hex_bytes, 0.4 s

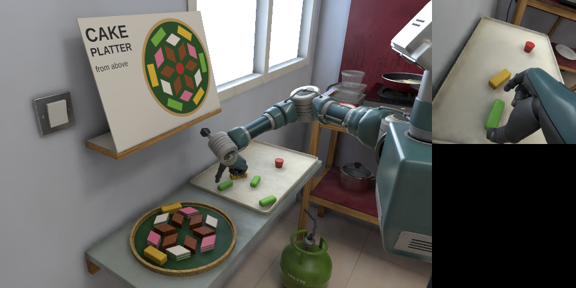R 43 604 1039, -24 93 26, 73 0 68, 49, tips 15 3 125, 15 90 126, 6 44 74, -10 41 66, -21 39 60. Base. Camera 666, 0 42 91, 100 -1 0

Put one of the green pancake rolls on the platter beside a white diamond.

7FC8018238008008007998017F4801800800800800800800800800800800800800800800800
